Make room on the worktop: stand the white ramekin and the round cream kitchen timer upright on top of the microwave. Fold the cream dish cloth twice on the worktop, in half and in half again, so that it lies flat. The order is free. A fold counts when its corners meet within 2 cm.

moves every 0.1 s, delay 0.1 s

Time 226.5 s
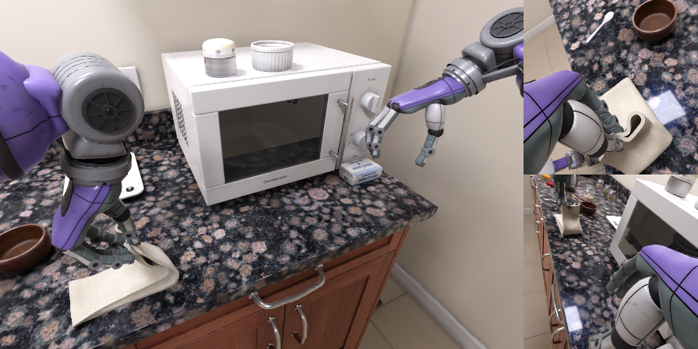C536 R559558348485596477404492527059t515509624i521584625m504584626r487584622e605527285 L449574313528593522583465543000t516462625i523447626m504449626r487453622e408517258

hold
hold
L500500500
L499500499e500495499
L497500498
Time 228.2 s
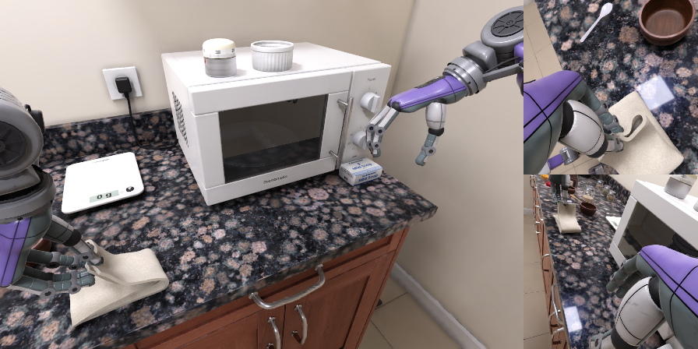C536 R559558348485596477404491527059t515509624i521584625m504584626r487584622e605527285 L435579306543585530576448538000t516462625i523448626m504449626r487453622e392519242

L491510496502500495500
L492510497503500495500
L493511497503500495500
L494511496503500495500
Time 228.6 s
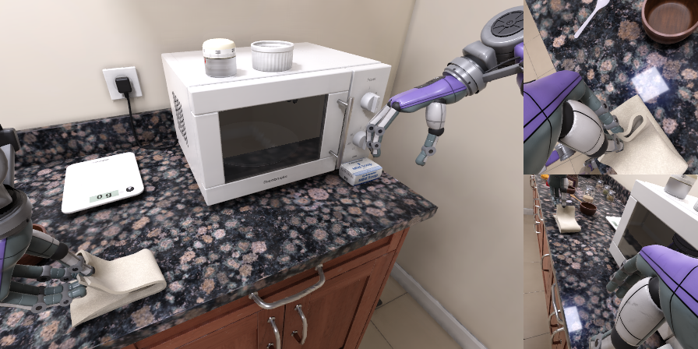C536 R559558348485596477404491527059t515509624i521584625m504584626r487584622e605527285 L432583305549581532573442537000t516463626i523448626m504449626r487453622e389522237

L494511497502500496500
L494510497502500496500
L496508498502500497500
L497506499501500497500
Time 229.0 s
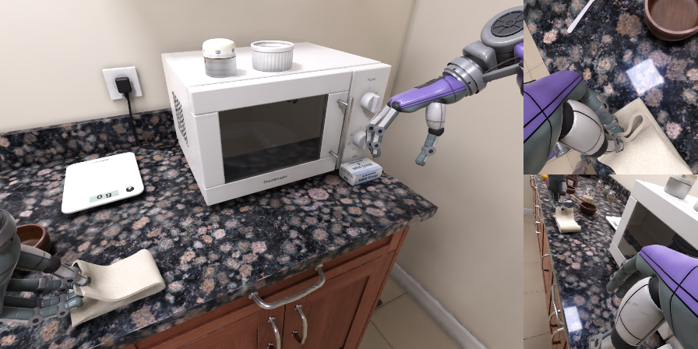C536 R559558348485596477404491527059t515509624i521584625m504584626r487584622e605527285 L430588304554576535569436534000t515463626i523448626m504449626r487453622e385527231

L498504499
hold
L500500500
hold
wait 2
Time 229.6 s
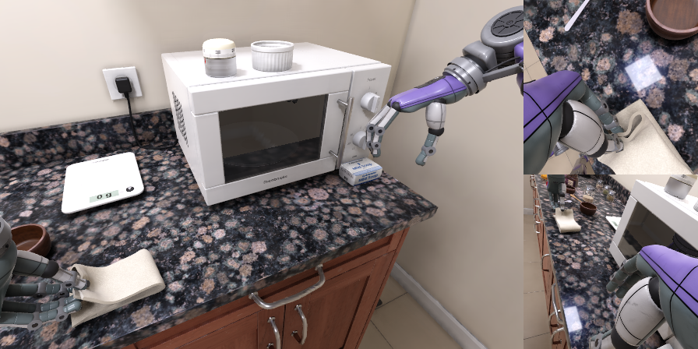C536 R559558348485596477404491527059t515509624i521584625m504584626r487584622e605527285 L430588304555576535568435534000t515463626i523448626m504449626r487453622e385528231

L499501500
L498503499
L497504498
L497504498
L497504498501500499500
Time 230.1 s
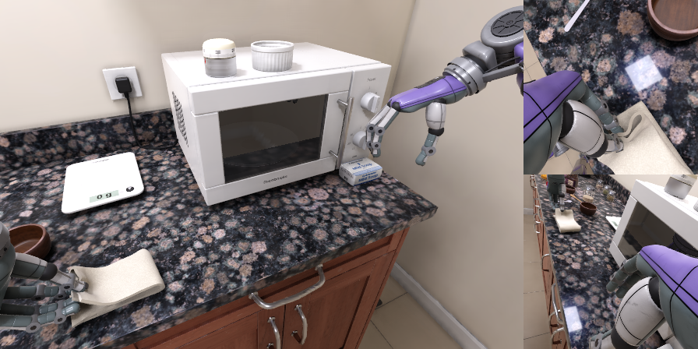C536 R559558348485596477404491527059t515509624i521584625m504584626r487584622e605527285 L428590303555576535568435534000t515463626i523448626m504449626r487453622e384528230

L497504498
L497504499501500498500
L498505500501500498500
L499503500
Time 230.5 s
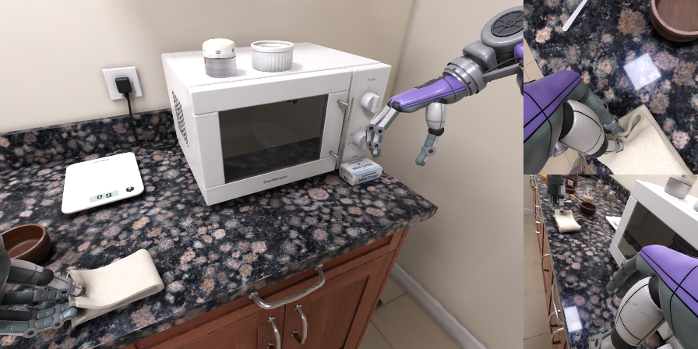C536 R559558348485596477404491527059t515509624i521584625m504584626r487584622e605527285 L427592303557574536566433533000t515463626i523448626m504449626r487453622e383530228

hold
hold
L502499500t501481493
L503497501t501486495i498508497m500503498r500498500
L502497501t500497498i498498499m500495499r500492500
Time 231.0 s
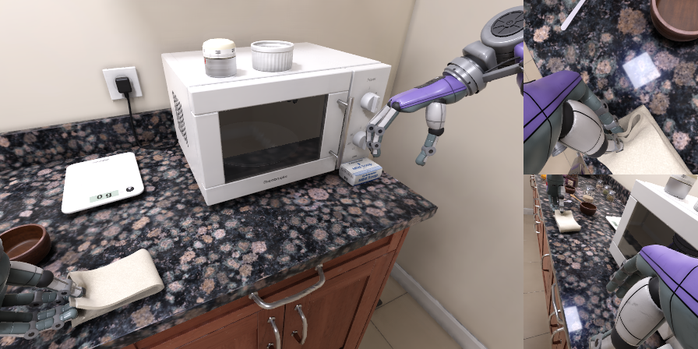C536 R559558348485596477404491527059t515509624i521584625m504584626r487584622e605527285 L428592303557574537566432533000t515463626i522448626m504449626r487453622e383530228

L501498501499500501500t500497499i499499499m500498500r500494500
L499499500499500502500t500503499i499492500m500492500r500489500
L499499500499500503500t500501499i500497499m500496500r500496500
L498498499498500503500t500507499i499492498m501490499r500492500
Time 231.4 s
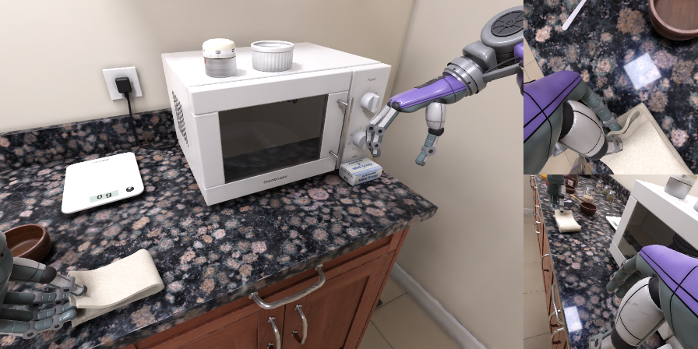C536 R559558348485596477404491527059t515509624i521584625m504584626r487584622e605527285 L428591303556575536567434534003t515463625i521444626m504445626r487445622e384529229

L498497500498500503500t500502500i500499499m500498500r500498500
L498497500499500503500t500507500i500494500m500495500r500493500
L497497499499500504500
L496496498498500503500t500509500i500491500m500491500r500490500
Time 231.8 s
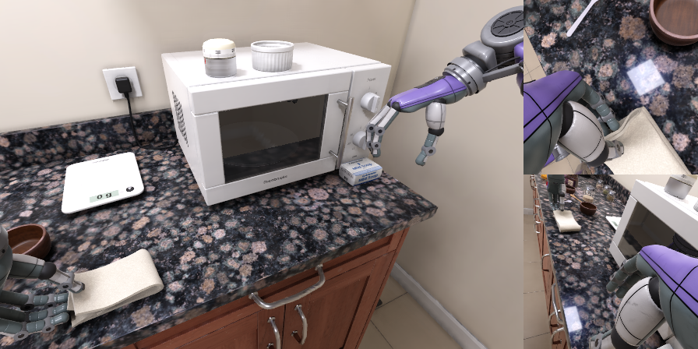C536 R559558348485596477404491527059t515509624i521584625m504584626r487584622e605527285 L427590303552578534570438535016t515469624i521437625m504437625r487437622e384528230

L496495498498500503500t500503500i500498500m500497500r500497500
L496493498499501503500t500506500i500494500m500494500r500494500
L496492498500503503500t500503500i500498500m500498500r500498500
L494490498501506504500t500508500i500492500m500492500r500492500
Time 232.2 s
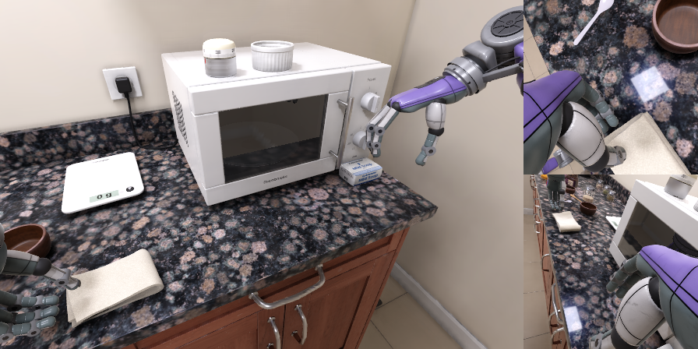C536 R559558348485596477404491527059t515509624i521584625m504584626r487584622e605527285 L425587302549581532574442535029t515475624i521431625m504431625r487430622e385526230

L493487497501508504500t500503500i500498500m500498500r500498500
L492485497501509505500t500507500i500493500m500493500r500493500
L491485497502511505500t500502500i500498500m500498500r500498500
L491487497503513505500t500507500i500493500m500493500r500493500
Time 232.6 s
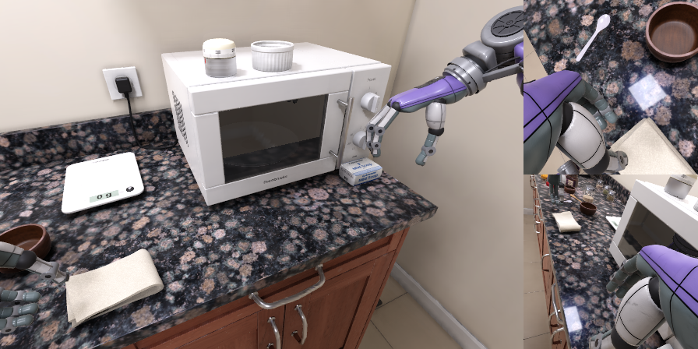C536 R559558348485596477404491527059t515509624i521584625m504584626r487584622e605527285 L422582300547584528581447525042t515482624i521425625m504425625r487424622e384523228

L491489497504514504500t500502500i500498500m500498500r500498500
L491491497505514504500t500505500i500495500m500495500r500495500
L492492497506514503500t500502500i500498500m500498500r500498500
L493492498506514503500t500504500i500497500m500497500r500497500
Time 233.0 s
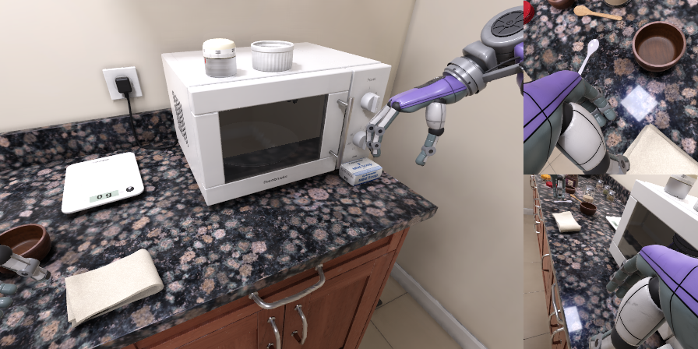C536 R559558348485596477404491527059t515509624i521584625m504584626r487584622e605527285 L418577299547585524587451504051t515486624i521420625m504420625r487419622e381523221

L492493499506515504500
L493494499506515504500i500498500r500498500
L493495499506514503500m500499500e496499483
L494496498506514503500
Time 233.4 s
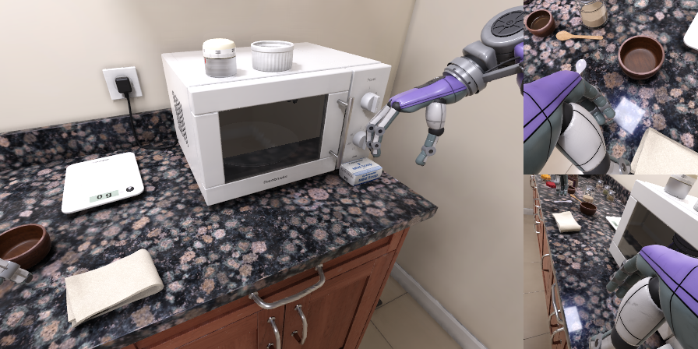C536 R559558348485596477404491527059t515509624i521584625m504584626r487584622e605526285 L415574298547586521588456480056t514489624i521418625m504418625r487417622e380523215

L494497498507515503500t501501500m500499500
L494498498506515502500
L494497499506515502500
L494497499506514502500
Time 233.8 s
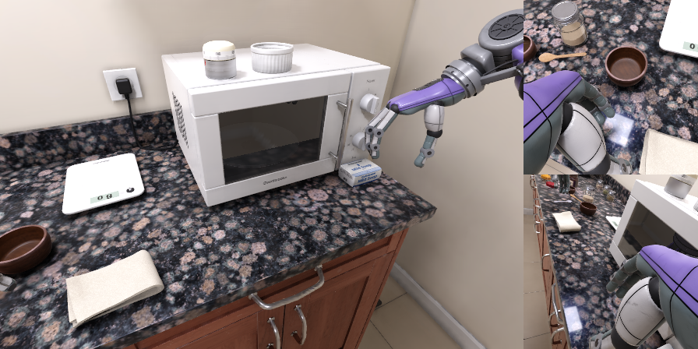C536 R558559348485596477404491527059t515509624i521584625m504584626r487584622e605527285 L412574298548586519583462460057t515490624i521417625m504417625r487417622e378525210

L494497498506514501500t500501500i500499500m500499500r500499500
L494497497506515500500
L494497498506515499500
L495497498505515499500
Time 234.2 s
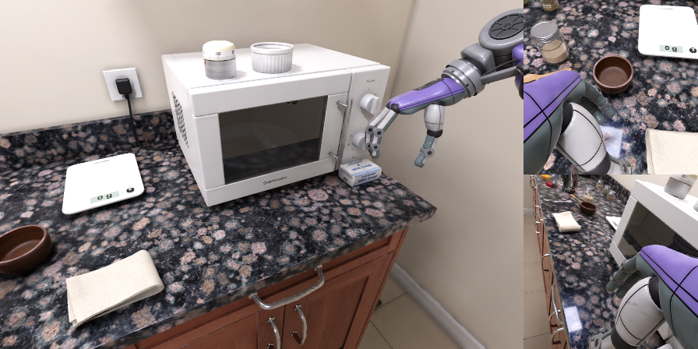C536 R558559348485596477404491527059t515509624i521584625m504584626r487584622e605527285 L410573297551585515571468437059t515490624i521416625m504416625r487416622e377528202

L494497498505515499500
L495498499505514498500
L496500499505512498500
L497500499504511498500
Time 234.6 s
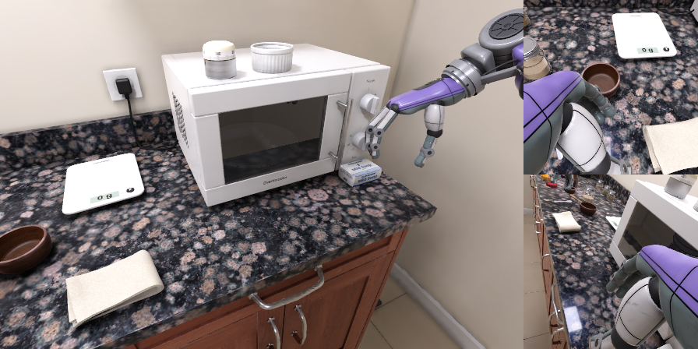C536 R559559348485596477404491527059t515509624i521584625m504584626r487584622e605527285 L408572296555583510557472423059t515490624i521416625m504416625r487416622e377529198

L497500499503509498500
L497500500502507499500
L498500500502505499500
hold
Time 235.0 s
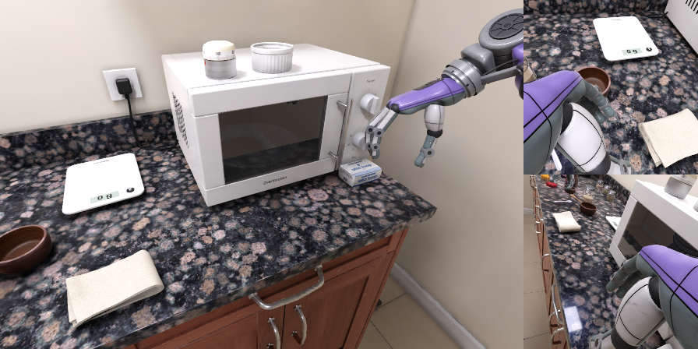C536 R558559348485596477404491527059t515509624i521584625m504584626r487584622e605527285 L406572296558581506545475414059t515490624i521416625m504416625r487416622e377531197

L499500500
hold
L500500500
L501500500
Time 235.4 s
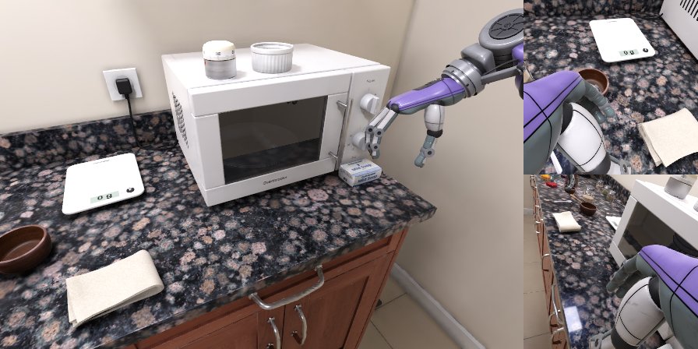C536 R559559348485596477404491527059t515509624i521584625m504584626r487584622e605527285 L406571296559581506543475413059t515490624i521416625m504416625r487416622e377531197

L506501501498500502500
L512502503497501504500
L520504506495501507500e500492519
L525507507493502509500
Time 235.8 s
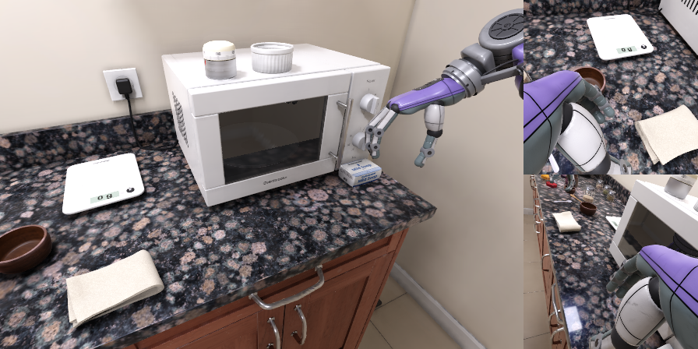C536 R558559348485596477404491526059t515509624i521584625m504584626r487584622e605527286 L411573297554584501543474414059t515490624i521416625m504416625r487416622e377529201

L526507508493502510500
L525507509493502509500
L524510509492502509500
L522510509492503510500
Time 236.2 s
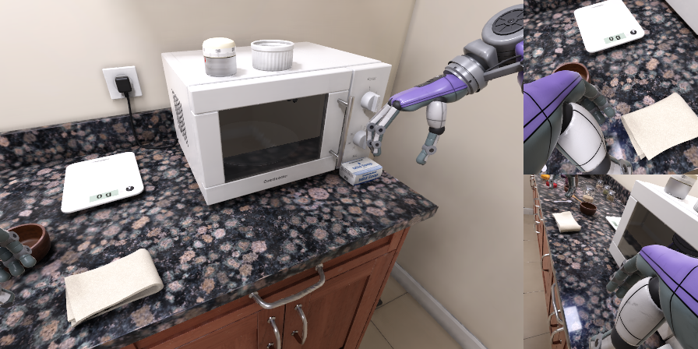C536 R559557348485596477404491527059t515509624i521584625m504584626r487584622e605527285 L420575299543590492544471415059t515490624i521416625m504416625r487416622e378525211

L520510508492503510500
L519511508493502509500
L516513508493503509500
L515514507493503509500e515492531
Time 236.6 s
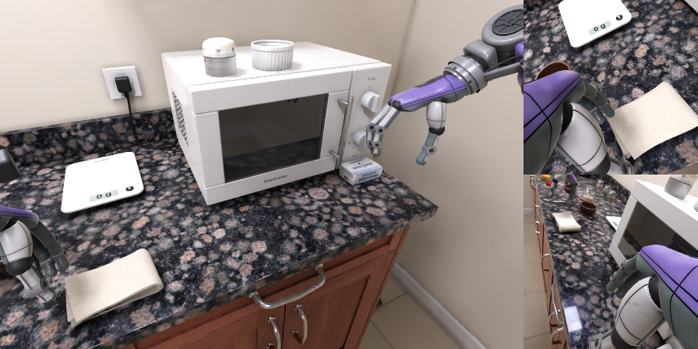C536 R559557348485596477404491527059t515509624i521584625m504584626r487584622e605527285 L429580302528594479545468417059t515490624i521416625m504416625r487416622e384522229

L511511506494502507500
L508508504496502505500
L504506501
hold
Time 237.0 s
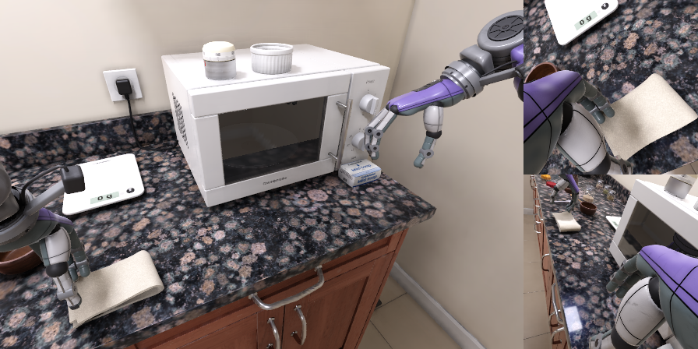C536 R558559348485596477404491527059t515509624i521584625m504584626r487584622e604527285 L432586304520594472546466418059t515490624i521416625m504416625r487416622e388522236

L500500500500500500500
hold
hold
L500502500
L499504501
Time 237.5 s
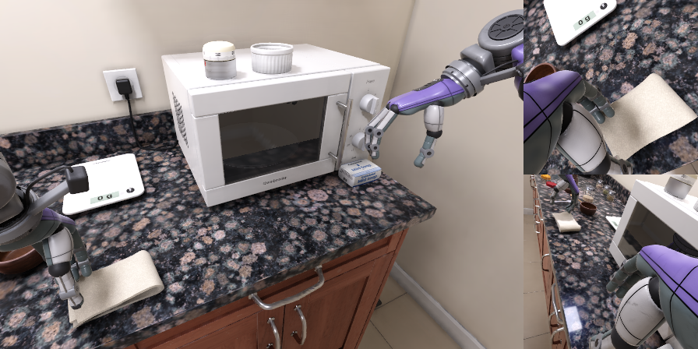C536 R558559348485596477404491527059t515509624i521584625m504584626r487584622e605527285 L432586304519594472546466418059t515490624i521416625m504416625r487416622e388522237

L499505501
L499505501
L499505501
L498505502
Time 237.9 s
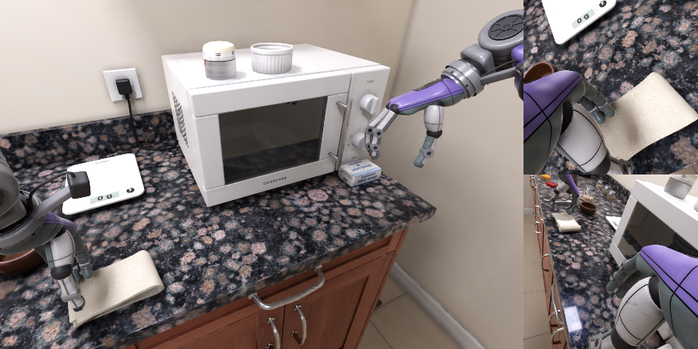C536 R558559348485596477404491527059t515509624i521584625m504584626r487584622e605527285 L432588305519594472546466418059t515490624i521416625m504416625r487416622e388524237

L498504502
L498504502
L497503502
L497503503
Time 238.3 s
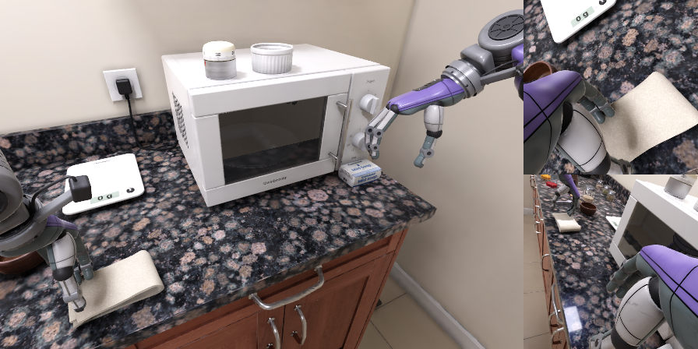C536 R558559348485596477404491527059t515509624i521584625m504584626r487584622e605527286 L431590306520594472546466418059t515490624i521416625m504416625r487416622e388525238

L497503503
L498503502
L498503502
L499504501
